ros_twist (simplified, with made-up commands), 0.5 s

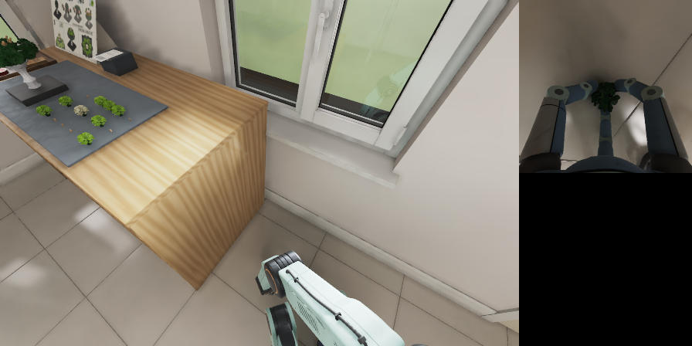R 347 31 23, 15 -36 -92, -60 -78 21, 30, tips 0 -21 146, 19 12 146, -22 13 146. Base. Head -12 50. Camera 100 194 1250, 63 -13 -77, -21 -98 0

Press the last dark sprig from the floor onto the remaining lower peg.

twist: {linear: {x: 0.000, y: 0.000, z: 0.022}, angular: {x: 0.00, y: 0.00, z: 0.00}}
gripper: {position: 0.015}
thumb: {thumb_x: 0.000, thumb_y: 0.000, thumb_z: 0.000}
index: {index_x: 0.000, index_y: 0.000, index_z: 0.000}
middle: {middle_x: 0.000, middle_y: 0.000, middle_z: 0.000}
cmd_vel: {linear: {x: 0.000, y: 0.000}, angular: {z: 0.000}}
head: {pan: 0.00, tilt: 0.00}
